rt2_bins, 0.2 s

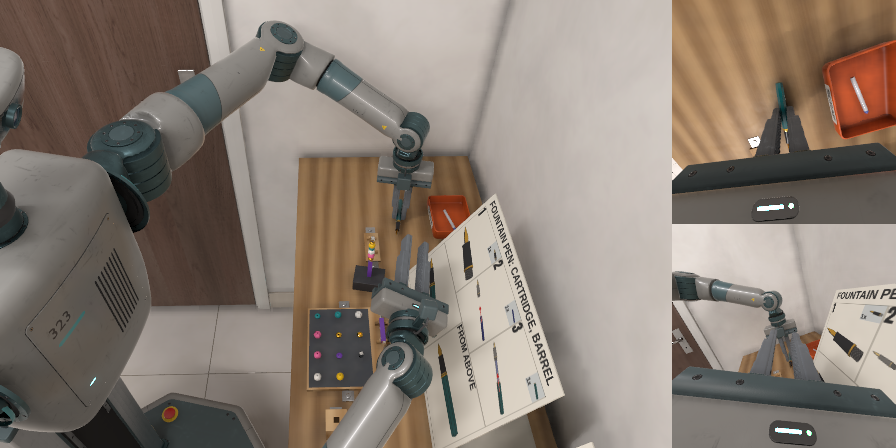R 543 344 227, -3 100 0, 91 3 -42, 25. L 501 626 21, 0 0 -100, 100 3 0, 11. Base. Camera 513 -307 978, -13 66 -74, 98 20 1

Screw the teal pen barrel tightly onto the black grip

0 128 128 128 128 128 128 205 128 128 125 128 128 128 255 128 128 128
